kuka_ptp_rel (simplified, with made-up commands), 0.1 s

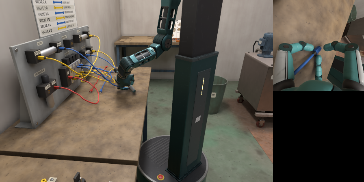R joints -88 4 75 -38 -83 -149, 193 213 811, 24 -62 -75, -67 -66 33, 31, tips 0 -24 136, 21 12 136, -21 12 136. Torso joints 795. Base. Camera -690 864 1290, 71 -56 -42, -62 -78 -2

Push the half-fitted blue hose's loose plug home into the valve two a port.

PTP_REL {A1 -0.03, A2 -0.18, A3 0.68, A4 0.03, A5 -0.39, A6 -0.27}
GRIP(32.0)
SET_middle({middle_x -1.2, middle_y 0.3, middle_z 0.2})
